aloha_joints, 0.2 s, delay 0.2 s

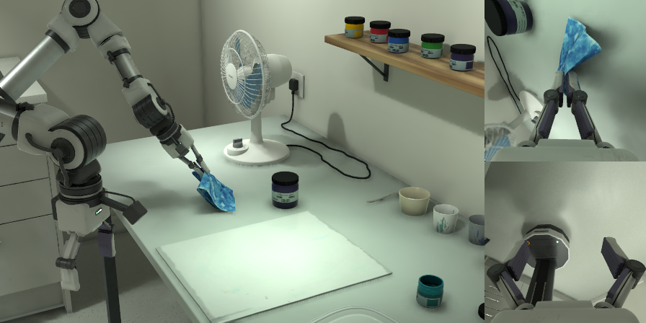R joints 133 0 56 0 -77 0, 679 -247 239, 0 -1 -100, 0 -100 1, 96. L joints 151 41 117 -114 -38 15, 557 497 102, 48 34 -81, -66 -46 -59, 3. Torso joints 513. Camera 1233 -1062 806, -32 87 -37, 94 33 -2
[2.638, 0.723, 2.040, -1.996, -0.671, 0.265, 0.03, 2.327, -0.001, 0.982, -0.004, -1.344, 0.002, 1.00, 0.513]

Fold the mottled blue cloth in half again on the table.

[2.567, 0.739, 2.176, -2.231, -0.737, 0.530, 0.05, 2.326, -0.001, 0.981, -0.004, -1.345, 0.002, 1.00, 0.513]
